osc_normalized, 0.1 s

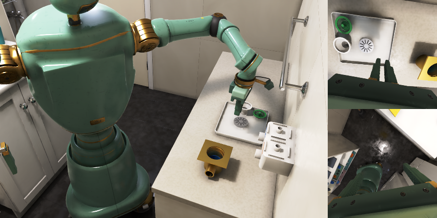R 444 -330 230, 0 0 -100, 0 -100 0, 110. L 410 487 118, 1 -1 -100, 56 -83 1, 12. Camera 1015 -121 781, -70 34 -63, 44 90 -1

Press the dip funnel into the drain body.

[0.000, 0.000, 0.000, 0.000, 0.000, 0.000, -1.00, -0.082, 0.124, -0.006, -0.006, 0.000, 0.008, 0.78]
